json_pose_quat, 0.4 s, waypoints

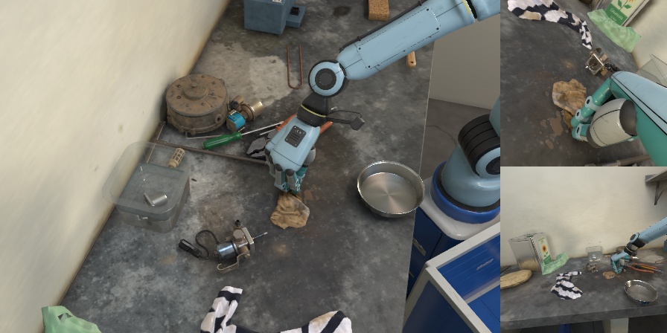R 361 517 873, 0 0 -100, -34 94 0, 0, tips 18 46 149, 28 57 149, 8 59 150, -12 49 72, -25 48 65. Camera -247 953 1826, 57 -30 -77, -48 -88 -1
{"arm": {"position": [0.361, 0.517, 0.873], "rotation": [0.001, -0.174, 0.985, 0.000], "gripper": 0.000, "thumb": [0.018, 0.046, 0.149], "index": [0.028, 0.057, 0.149], "middle": [0.008, 0.059, 0.150], "ring": [-0.012, 0.049, 0.072], "little": [-0.025, 0.048, 0.065]}}

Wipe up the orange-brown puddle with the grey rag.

{"arm": {"position": [0.360, 0.498, 0.873], "rotation": [0.001, -0.174, 0.985, -0.001], "thumb": [0.018, 0.054, 0.147], "index": [0.027, 0.054, 0.148], "middle": [0.007, 0.054, 0.148], "little": [-0.025, 0.048, 0.064]}}
